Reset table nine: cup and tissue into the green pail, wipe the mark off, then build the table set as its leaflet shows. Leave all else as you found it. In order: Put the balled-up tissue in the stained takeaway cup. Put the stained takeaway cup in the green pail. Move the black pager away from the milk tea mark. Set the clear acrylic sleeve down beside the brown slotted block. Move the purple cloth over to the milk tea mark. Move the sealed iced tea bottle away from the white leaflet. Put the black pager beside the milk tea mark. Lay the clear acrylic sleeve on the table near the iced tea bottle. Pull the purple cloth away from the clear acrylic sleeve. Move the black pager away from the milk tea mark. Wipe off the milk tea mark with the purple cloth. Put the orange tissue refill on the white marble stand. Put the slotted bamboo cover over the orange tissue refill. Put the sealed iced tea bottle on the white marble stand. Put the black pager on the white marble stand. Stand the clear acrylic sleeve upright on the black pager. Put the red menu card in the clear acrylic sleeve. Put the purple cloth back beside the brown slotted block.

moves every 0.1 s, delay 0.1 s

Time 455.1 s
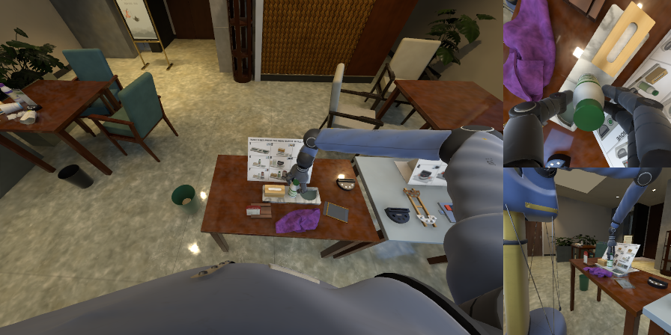C554 R563713375500600500454500589045t500466676i515534678m485535678e651585329

hold
Rt500517495i500486497m500485497
R499498499t500506499i500495499m500495499
Rt500499500i500501500m500501500
Rt500498500i500502500m500502500
Rt500497500i500503500m500503500
Rt500497500i500504500m500504500
R499498499t500488500i500511500m500512500
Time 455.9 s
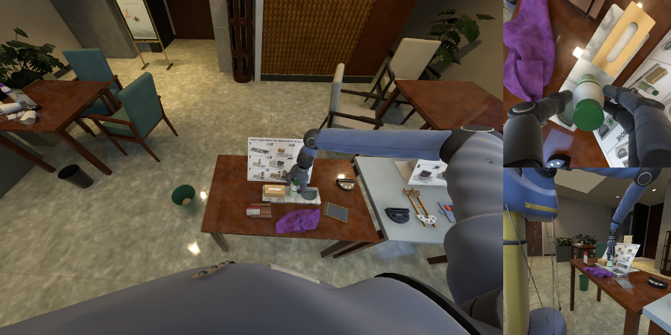C554 R563713375500600500454500589050t500464676i515536678m485537678e651585329

Rm500509500
Rt500492500
Rt500502500i500498500m500498500
R499491499t500512500i500488500m500489500e501494501
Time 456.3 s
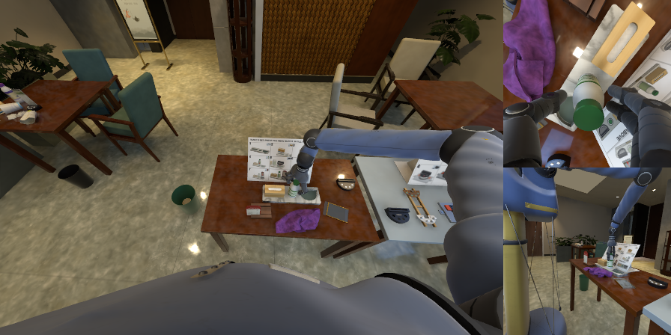C554 R564713375500600500454500589071t500452676i515546678m485547678e651585329

R499480499t500512500m500488500e504489500
R499467500t500512500i500488500m500488500e506483500
R499459499t500501500i500499500m500499500e507478500
R507456502500502500500t500508498i500494499m500495499
